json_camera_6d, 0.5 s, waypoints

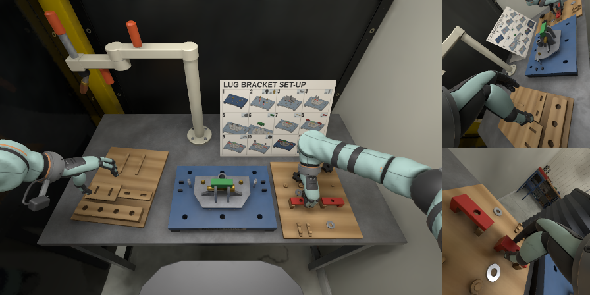R 281 179 682, 0 63 78, 0 78 -63, 10, tips 13 22 104, 13 53 105, 5 37 57. L -316 90 538, 0 63 78, -64 60 -48, 60, tips 13 -3 104, 20 -75 105, 5 -75 105. Base. Head 0 50. Camera 689, 0 -62 -78
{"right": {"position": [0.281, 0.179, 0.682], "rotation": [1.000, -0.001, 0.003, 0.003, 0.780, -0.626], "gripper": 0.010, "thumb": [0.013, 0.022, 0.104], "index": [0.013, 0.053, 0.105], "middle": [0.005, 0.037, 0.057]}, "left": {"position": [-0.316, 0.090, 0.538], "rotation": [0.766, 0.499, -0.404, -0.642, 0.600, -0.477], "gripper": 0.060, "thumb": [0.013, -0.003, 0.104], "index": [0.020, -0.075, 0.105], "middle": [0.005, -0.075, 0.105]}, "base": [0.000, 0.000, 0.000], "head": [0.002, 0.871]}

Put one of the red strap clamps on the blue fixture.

{"right": {"position": [0.280, 0.169, 0.669], "rotation": [1.000, -0.001, 0.003, 0.003, 0.780, -0.626], "gripper": 0.000, "thumb": [0.014, 0.037, 0.099], "index": [0.015, 0.039, 0.100], "middle": [0.005, 0.037, 0.053]}, "left": {"position": [-0.316, 0.090, 0.538], "rotation": [0.767, 0.499, -0.404, -0.642, 0.600, -0.477], "gripper": 0.060, "thumb": [0.013, -0.003, 0.104], "index": [0.020, -0.076, 0.105], "middle": [0.005, -0.075, 0.105]}, "base": [0.000, 0.000, 0.000], "head": [0.001, 0.871]}
